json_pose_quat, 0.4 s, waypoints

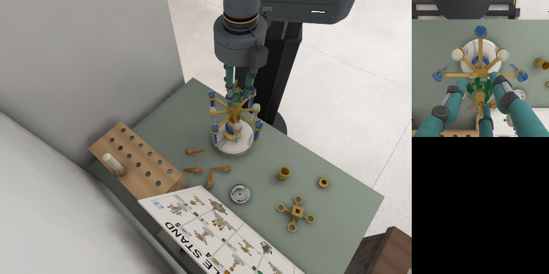R 394 -73 237, 0 0 -100, -23 97 0, 41. Base. Camera 792 -32 706, -48 -17 -86, -21 97 -7
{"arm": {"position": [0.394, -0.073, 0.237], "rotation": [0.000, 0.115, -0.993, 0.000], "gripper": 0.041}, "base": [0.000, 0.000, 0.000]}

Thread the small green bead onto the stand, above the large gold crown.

{"arm": {"position": [0.394, -0.073, 0.219], "rotation": [0.000, 0.115, -0.993, 0.001], "gripper": 0.036}}
